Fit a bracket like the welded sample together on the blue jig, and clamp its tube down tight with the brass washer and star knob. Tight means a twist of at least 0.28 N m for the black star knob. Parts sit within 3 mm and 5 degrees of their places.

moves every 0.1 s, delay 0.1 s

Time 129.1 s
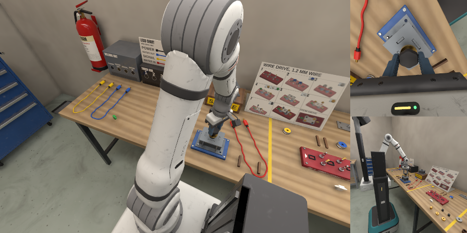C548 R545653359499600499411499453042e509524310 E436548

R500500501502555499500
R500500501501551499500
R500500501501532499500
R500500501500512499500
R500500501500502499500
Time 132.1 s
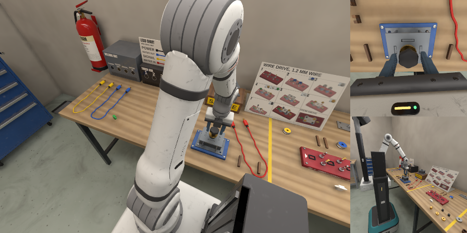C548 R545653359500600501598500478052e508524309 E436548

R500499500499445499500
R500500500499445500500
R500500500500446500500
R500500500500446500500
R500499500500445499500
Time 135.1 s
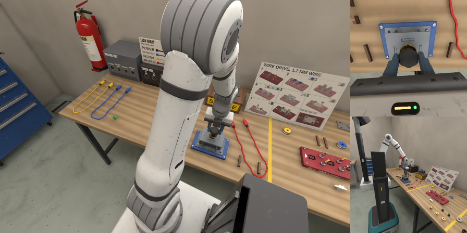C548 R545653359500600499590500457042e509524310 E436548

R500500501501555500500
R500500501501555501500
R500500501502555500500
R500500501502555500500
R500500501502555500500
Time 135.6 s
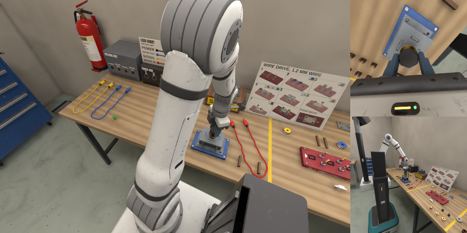C548 R545653359500600499512499401042e509524310 E436548

R500500501502555500500
R500500501502555500500
R500500501502555500500
R500500501502555499500
R500500501502554499500
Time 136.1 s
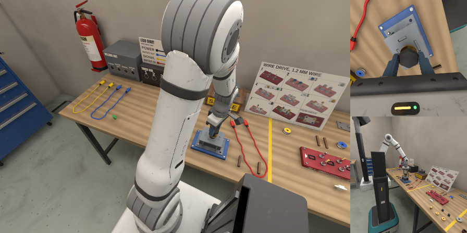C548 R545653359499600499422499437042e509524310 E436548

R500500500502554499500
R500500500501555499500
R500500500501552499500
R500500500501533499500
hold
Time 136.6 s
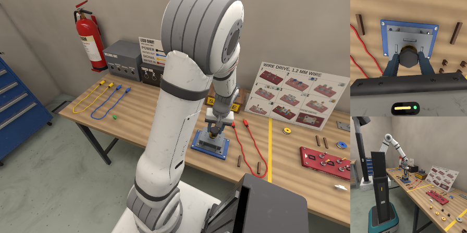C548 R545653359499600500405499530042e509524309 E436548

hold
hold
R500500500500500499511
hold
hold
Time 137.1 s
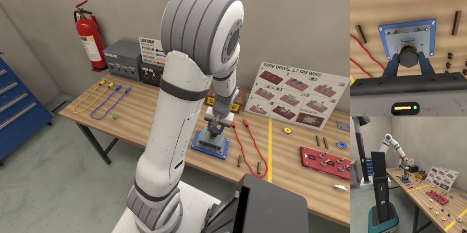C548 R545653359500600500408499540047e509524309 E436548

hold
R500500500500488500500
R500500500500467500500
R500500500500451500500
R500500500500446499500
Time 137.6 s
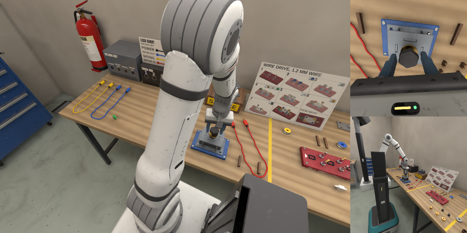C548 R545653359500600500400500510053e509524309 E436548

R500500500500445499500
R500500501499445499500
R500499501499445500500
R500500500499445500500
R500500499500446500500
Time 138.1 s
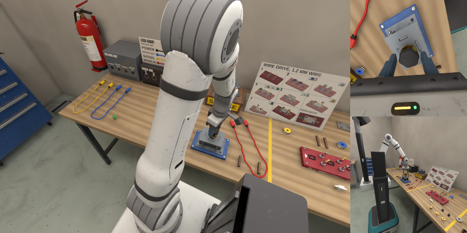C548 R545653359500600500439500421053e509524309 E436548

R500500500500446500500
R500499500500445500500
R500500500500445499500
R500500500500445499500
R500500500499445499500
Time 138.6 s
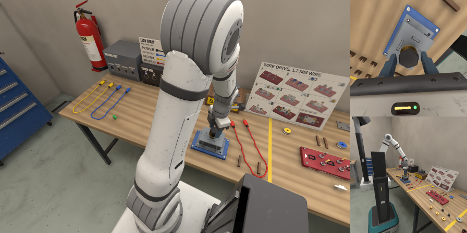C548 R545653359500600501534501406053e509524309 E436548

R500500500499446499500
R500500500499446500500
R500500500499445500500
R500500500500445500500
R500500500500445500500
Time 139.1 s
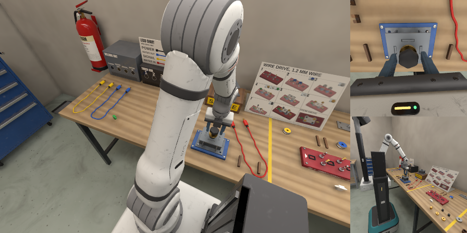C548 R545653359500600500598500479053e509524309 E436548

R500499500500446499500
R500500500500446499500
R500500500500445499500
R500500500499445499500
R500500500499445499500
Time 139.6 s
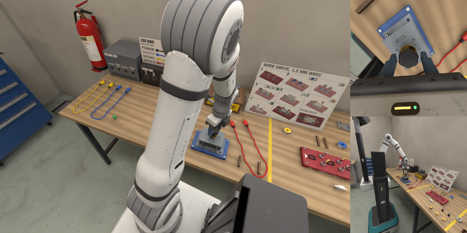C548 R545653359500600501570499571053e509524309 E436548

R500500500500445500500
R500500500500446500500
R500499500500458500500
R500499500500479500500
R500500500500494500500
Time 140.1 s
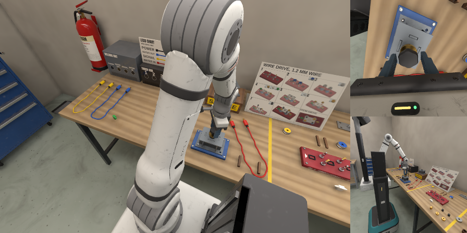C548 R545653359500600501490499600053e509524309 E436548

hold
R500500500500500500460
R500500500500501500460
R500500500500501500460
R500500500500500500460
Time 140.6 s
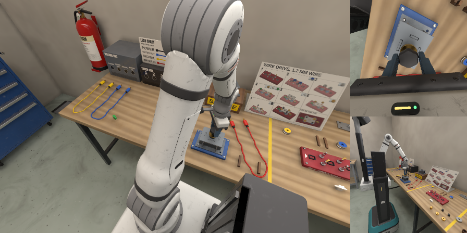C548 R545653359500600501489499599043e509524309 E436548

R500500500500500500490
R500500500500500500490
R500500500500512500490
R500500500500534500500
R500500501500550500500
R500500501500555500500
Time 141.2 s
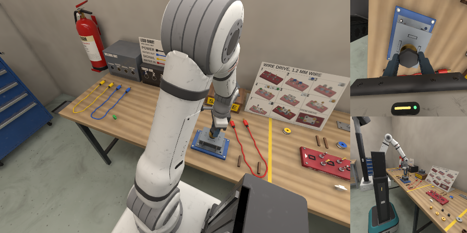C548 R545653359500600500511500599042e509524309 E436548

R500500501500556500500
R500500501501557500500
R500500501501556501500
R500500501501556501500
R500500501501556500500
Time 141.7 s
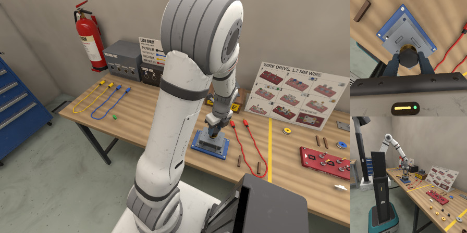C548 R545654359500600500591500542042e509524310 E436548

R500500501501556500500
R500500501501556500500
R500500501501556500500
R500500501502556500500
R501500501502557500500
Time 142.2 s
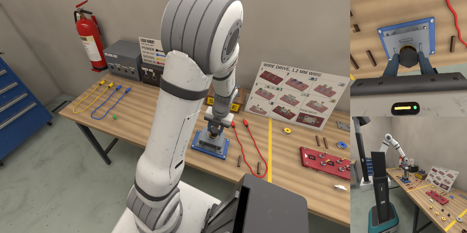C548 R545654359500600499583499444042e509524310 E436548

R501500501502557500500
R501500501502556500500
R501500501502556500500
R501500501502556500500
R501500501502556500500
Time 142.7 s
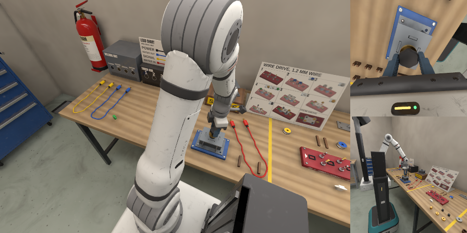C548 R545654359500600499494499400042e509524310 E436548

R501500501502556500500
R501500500502545500500
R501500500502523499500
hold
R501500500501503499500
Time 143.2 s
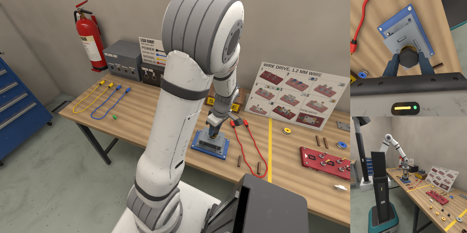C548 R545654359499600500425499434042e509524310 E436548

hold
R500500500501502499521
hold
hold
hold
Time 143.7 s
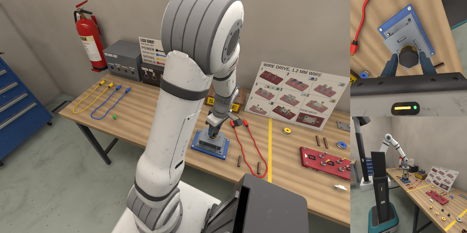C548 R545654359500600500424500435051e509524310 E436548

hold
hold
R500493500
R500480500
R500465500500500500540
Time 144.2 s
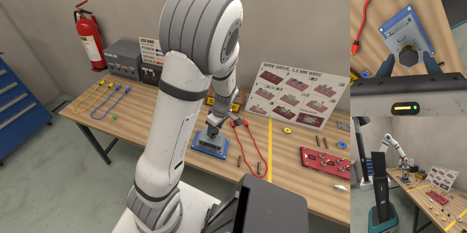C548 R545652359500600501424501436063e508524309 E436548

R500454500500500500540
R500450500499500500540
R500452499499500500540
R500460500500500500534
R500470500
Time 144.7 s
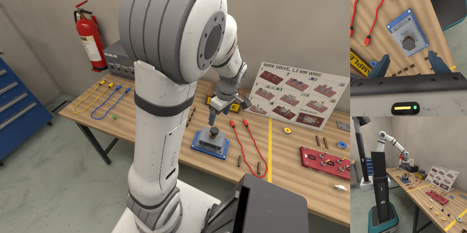C548 R545628359500600500424501435089e499519296 E436548

R500481500
hold
hold
hold
R500500500
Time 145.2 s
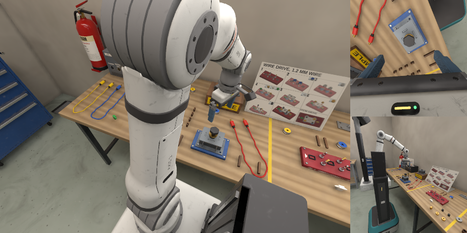C548 R545621359500600501424501435110e496518293 E436548

hold
hold
hold
hold
hold
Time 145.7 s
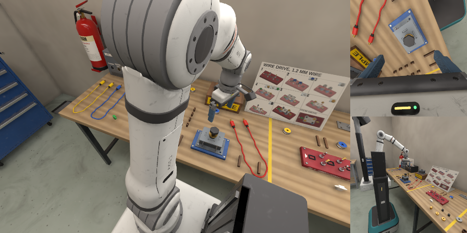C548 R545621359500600501424501435110e496518293 E436548

done
